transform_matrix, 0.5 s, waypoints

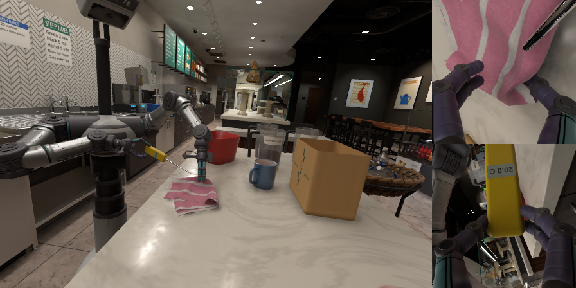R 272 92 966, 38 91 -17, -22 -9 -97, 26, tips 0 -17 96, 8 19 96, -8 20 96. L 493 197 904, 50 -31 -81, -68 44 -59, 35, tips 0 24 96, 8 -23 97, -8 -23 97. Camera 1007 -164 1176, -76 61 -22, 61 79 8
right matrix: 0.900 -0.218 0.378 0.272 -0.405 -0.093 0.910 0.092 -0.164 -0.971 -0.172 0.966; gripper: 0.026; thumb: 0.000 -0.017 0.096; index: 0.008 0.019 0.096; middle: -0.008 0.020 0.096
left matrix: -0.537 -0.681 0.498 0.493 -0.843 0.437 -0.312 0.197 -0.005 -0.588 -0.809 0.904; gripper: 0.035; thumb: 0.000 0.024 0.096; index: 0.008 -0.023 0.097; middle: -0.008 -0.023 0.097

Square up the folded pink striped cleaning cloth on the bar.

right matrix: 0.900 -0.218 0.378 0.272 -0.405 -0.093 0.910 0.092 -0.163 -0.972 -0.171 0.966; gripper: 0.012; thumb: 0.000 0.014 0.075; index: 0.008 -0.015 0.076; middle: -0.008 0.003 0.091
left matrix: -0.537 -0.681 0.498 0.472 -0.843 0.437 -0.312 0.211 -0.005 -0.587 -0.809 0.944; gripper: 0.040; thumb: 0.000 0.027 0.096; index: 0.008 -0.026 0.097; middle: -0.008 -0.027 0.097
